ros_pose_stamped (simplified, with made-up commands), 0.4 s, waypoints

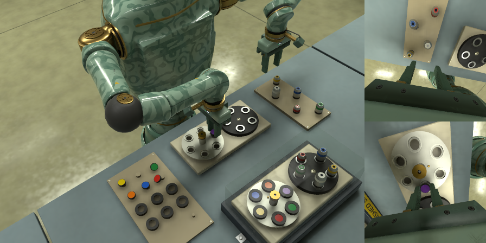R 368 -41 908, 0 0 -100, -100 0 0, 24. L 317 261 985, -1 0 -100, 0 -100 0, 47. Camera 936 -494 1764, -58 34 -74, 58 81 -8
right_pose: {position: {x: 0.3681, y: -0.0408, z: 0.9085}, orientation: {x: 0.708, y: -0.706, z: 0.000, w: 0.001}}
right_gripper: {position: 0.0239}
left_pose: {position: {x: 0.3165, y: 0.2606, z: 0.9853}, orientation: {x: -1.000, y: 0.000, z: 0.003, w: 0.001}}
left_gripper: {position: 0.0473}

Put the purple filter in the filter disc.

right_pose: {position: {x: 0.3685, y: -0.0407, z: 0.9045}, orientation: {x: 0.707, y: -0.707, z: 0.000, w: -0.002}}
right_gripper: {position: 0.0212}
left_pose: {position: {x: 0.3165, y: 0.2608, z: 0.9852}, orientation: {x: -1.000, y: 0.000, z: 0.003, w: 0.000}}
